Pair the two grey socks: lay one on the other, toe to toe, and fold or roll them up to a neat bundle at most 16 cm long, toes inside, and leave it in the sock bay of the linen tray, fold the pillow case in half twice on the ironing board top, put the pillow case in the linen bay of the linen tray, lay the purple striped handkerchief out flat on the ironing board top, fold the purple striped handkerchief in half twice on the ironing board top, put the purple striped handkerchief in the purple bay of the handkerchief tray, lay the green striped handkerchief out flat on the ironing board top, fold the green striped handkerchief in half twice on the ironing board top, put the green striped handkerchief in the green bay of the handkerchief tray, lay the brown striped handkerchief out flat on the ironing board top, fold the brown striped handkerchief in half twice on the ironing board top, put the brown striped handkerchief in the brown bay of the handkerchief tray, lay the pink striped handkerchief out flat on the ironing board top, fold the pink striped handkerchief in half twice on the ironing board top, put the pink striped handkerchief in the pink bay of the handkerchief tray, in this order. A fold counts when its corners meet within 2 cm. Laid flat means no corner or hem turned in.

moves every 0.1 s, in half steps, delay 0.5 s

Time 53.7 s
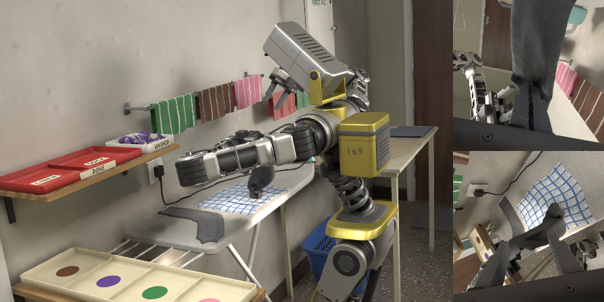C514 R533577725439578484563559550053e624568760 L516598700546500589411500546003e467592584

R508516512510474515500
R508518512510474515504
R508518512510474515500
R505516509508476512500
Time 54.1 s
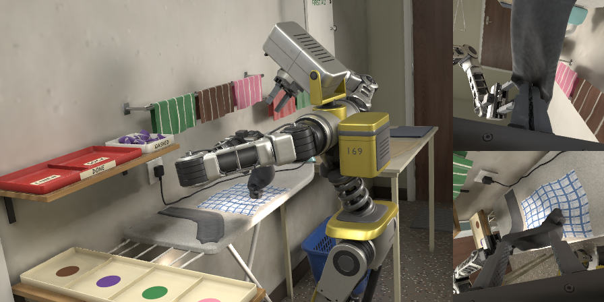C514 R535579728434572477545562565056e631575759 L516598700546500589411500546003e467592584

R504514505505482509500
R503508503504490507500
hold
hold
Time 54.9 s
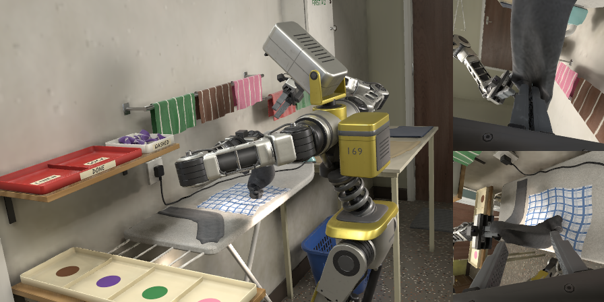C514 R537585732431564464513559580060e639583755 L516598700546500589411500546003e467592584

hold
hold
hold
Re495506504
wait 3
Re497506503
hold
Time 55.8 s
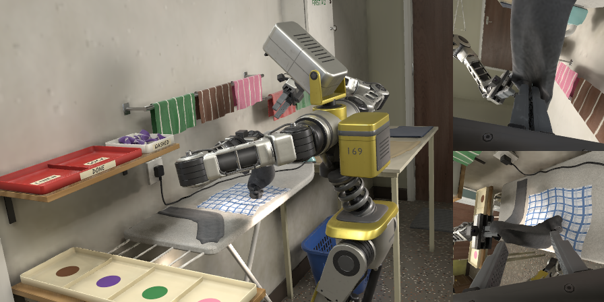C514 R537585732432564465513559580060e638583755 L516598700546500589411500546003e467592584

hold
Re494506502
hold
L498498501
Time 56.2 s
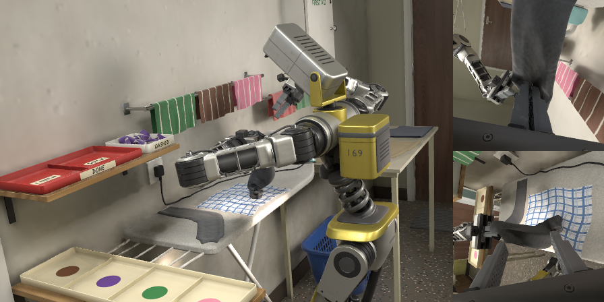C514 R537585732432564465513559580060e638584756 L516598700546500589411500546003e467592584

R500504500501498502500 L500488500496498495500
R496512501505496503500 L500480500492494488500
R490520501509494508500 L499466498490492482500
R486524499512492511500 L497458497486492478500
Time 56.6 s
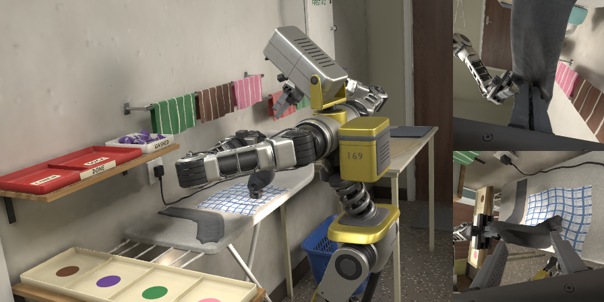C514 R537585732432564465513559580060e637585756 L516598700546500589411500546003e467593584

R484526500513492512500 L497456497484490476500
R486528502512492514500 L497456500484488476500
R486526499511492512500 L493456501483488475500
R487526498512492511500 L494456500485490474500
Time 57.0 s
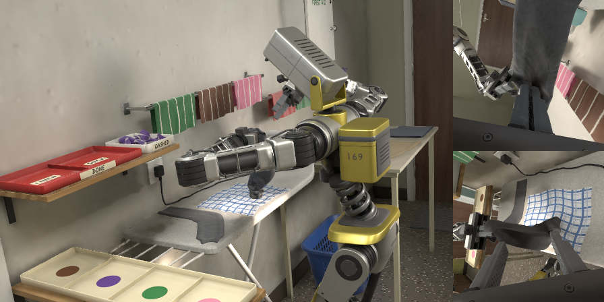C514 R536588732431563465509556583060e638586756 L516594700543501590410509543003e467591583

R486524496512492511500 L493458498486490475500
R485524495513492512500 L492458497484490476500
R485524492513492512500 L489458496483490475500
R485524492511492512500e470588502 L489458496483490475500e499474498
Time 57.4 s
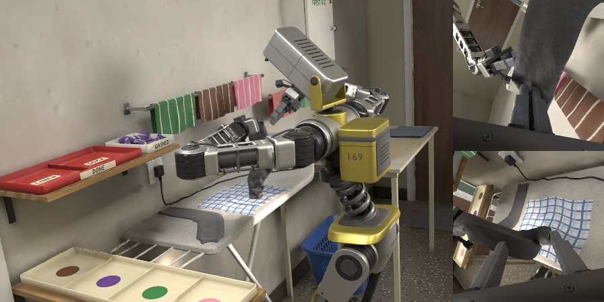C514 R533593732427560466499548588060e639588755 L515584700536505593411531533003e467584582

R485524495511492512500 L490458498486488475500
R473540484513488515500 L492460497486488475500e502472499
R461552471514484519500 L490462495487490474500
R456554462517482522500 L488460492490488474500
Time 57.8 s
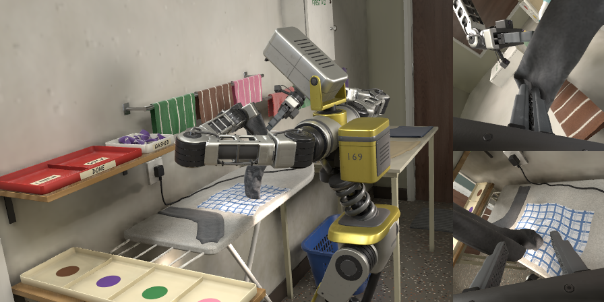C514 R529599731424556467489539592060e640589755 L513574699530510595417551521003e469574581

R456548459514484522500 L484462490492488473500
R468534472510490518500 L482460489492488473500
R481526485509496513500 L479460489492488473500
R482520486506498513500 L477460489492488473500
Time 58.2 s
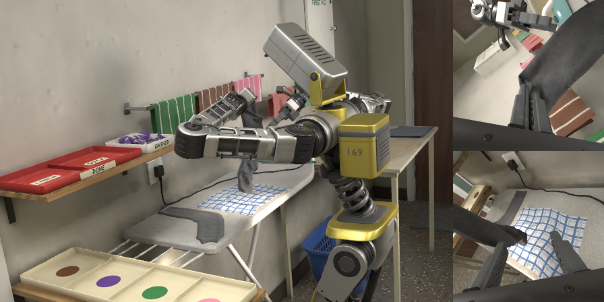C514 R529601733421554471488533594060e640596754 L511565699525515596427568508003e469568580

R480520486506498513500e492524494 L472462487492488473500
R478522484508496512500e485542489 L470462484492488473500
R478524482506496513500 L468462485491488471500
R478524482506498513500 L466462485492488473500
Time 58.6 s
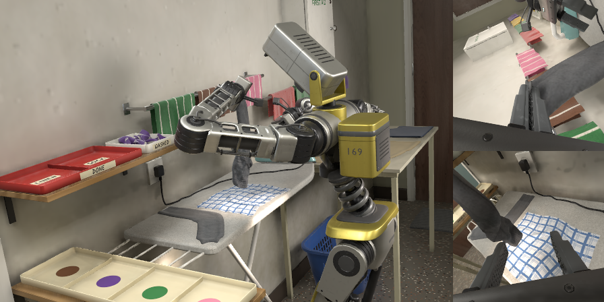C514 R521610726417545468476521595060e635605754 L507557696519517597443582497003e471565578

R480524480508498512500 L466464485492488473500
R481522479509496513500 L466464482492488473500
R480522477508496515500 L465466478492488473500
R479524479506498513500 L465468475492488473500
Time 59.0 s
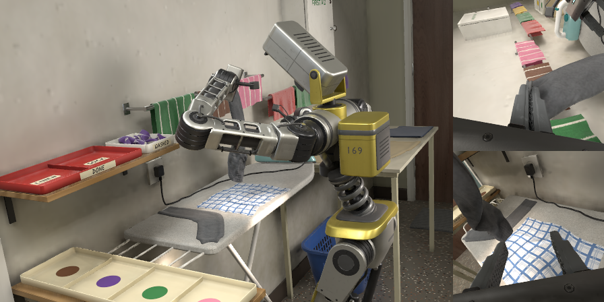C514 R516614723413538468471514595060e633613752 L500548693514520597463592487003e472562575

R481518482505498509500 L472474480493490477500
R487512485504498507500 L481480485495494486500
R493508492 L491488492496496493500
L497496497
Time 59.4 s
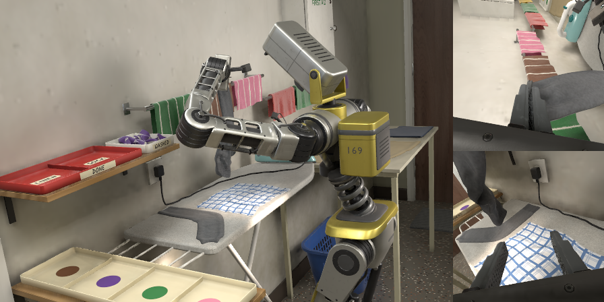C514 R512620718410531468468505595060e630622748 L493540689510523597484596478003e473561573

hold
hold
hold
hold
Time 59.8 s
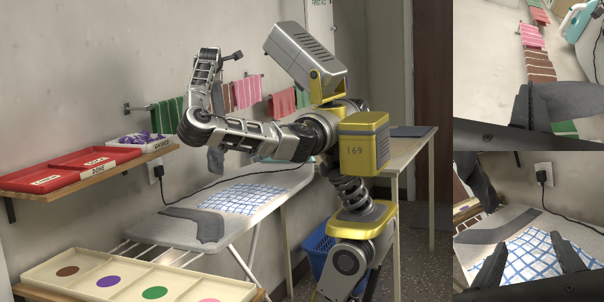C514 R509623715409526468467500594060e627627745 L488536685507526596498597474003e474560572

hold
hold
hold
hold
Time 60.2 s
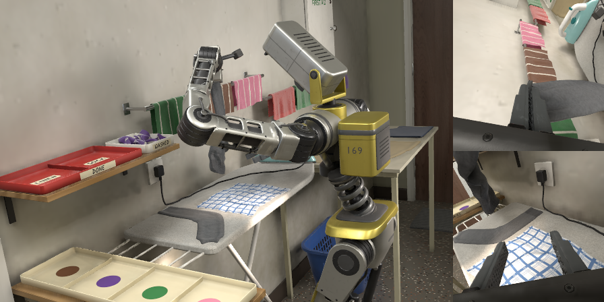C514 R509623715409526468467500594060e627627745 L488536685507526596498596474003e474560572

hold
hold
hold
hold
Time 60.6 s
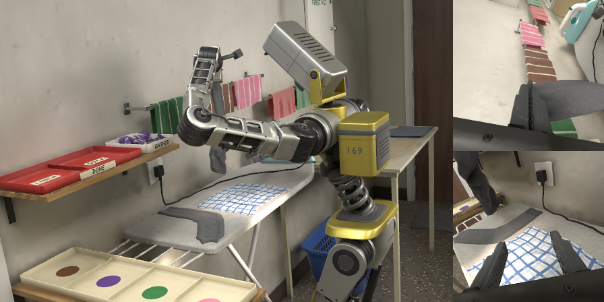C514 R509623715409526468467500594060e627627745 L488536685507526596498596474003e474560572

hold
hold
hold
hold
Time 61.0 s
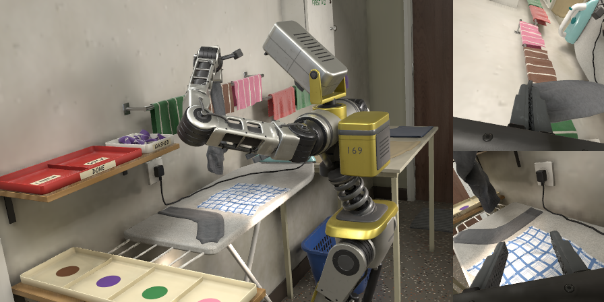C514 R509623715409526468467500594060e627627745 L488536685507526596498596474003e474560572

hold
hold
hold
hold
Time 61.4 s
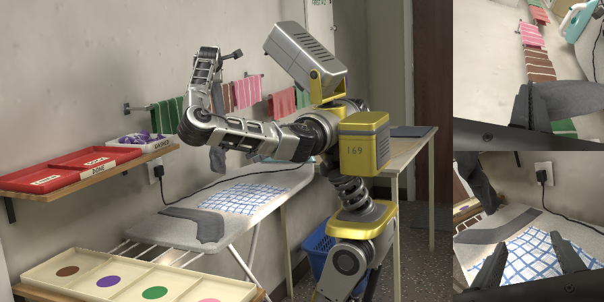C514 R509623715409526468467500594060e627627745 L488536685507526596498596474003e474560572

hold
hold
hold
hold
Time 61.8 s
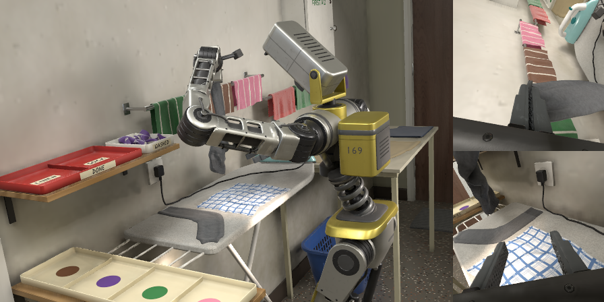C514 R509623715409526468467500594060e627627745 L488536685507526596498596474003e474560572

hold
hold
hold
hold
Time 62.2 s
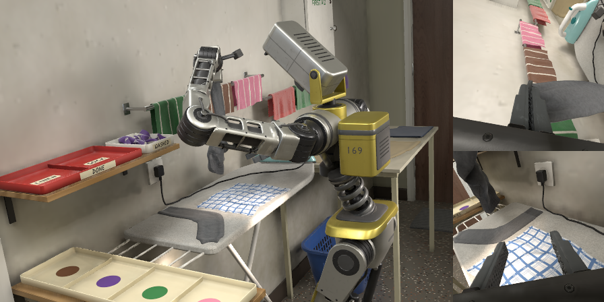C514 R509623715409526468467500594060e627627745 L488536685507526596498596474003e474560572

hold
hold
hold
hold
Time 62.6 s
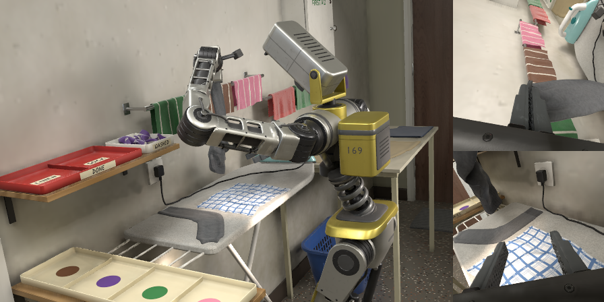C514 R509623715409526468467500594060e627627745 L488536685507526596498596474003e474560572

hold
hold
hold
hold
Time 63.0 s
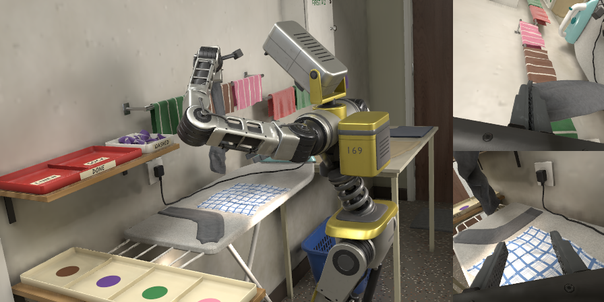C514 R509623715409526468467500594060e627627745 L488536685507526596498596474003e474560572

hold
hold
hold
hold
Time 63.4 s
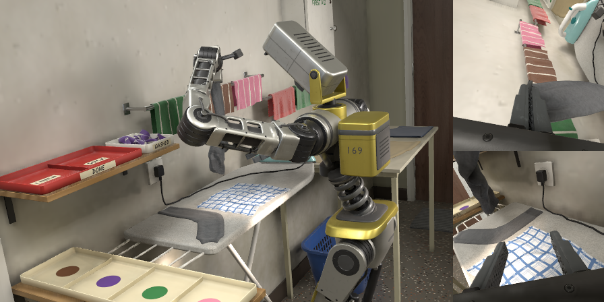C514 R509623715409526468467500594060e627627745 L488536685507526596498596474003e474560572

hold
hold
hold
R496486495498492501500
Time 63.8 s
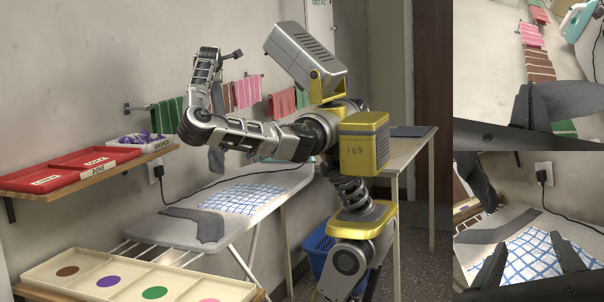C514 R509623715409526468467500594060e627627745 L488536685507526596498596474003e474560572

R492470491500484503503
R487454488498478504500
R485444483495472504493
R484442482495470504500
R484444482497470505500
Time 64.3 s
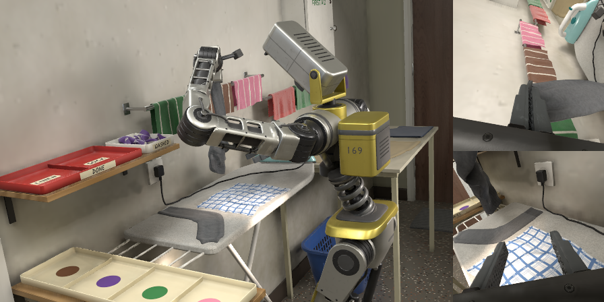C514 R509621714410526466465501593060e626626746 L488536685507526596498596474003e474560572

R485444483497470505500
R485442483497470505497
R486440481497468505507
R486442481497468503500
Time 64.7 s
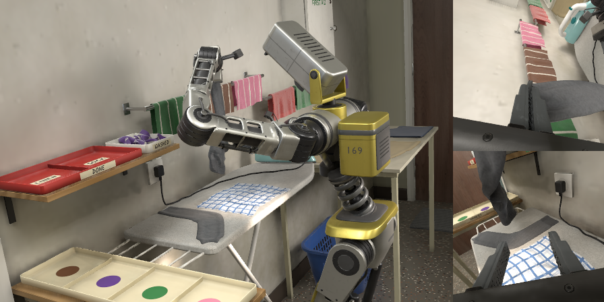C514 R505610711418522448447501585055e617624752 L488536685507526596498596474003e474560572

R487444482497470503500
R488448486495472504500
R488458492497478505500
R489470494498486504503
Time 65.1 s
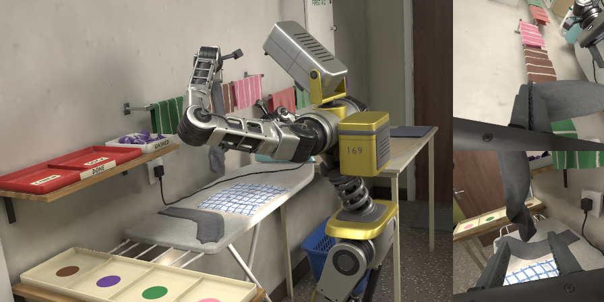C514 R502597707432518429428501570052e601625754 L488536685507527596498596474003e474560572

R495486497500494500500
R499496498500498500495
hold
hold
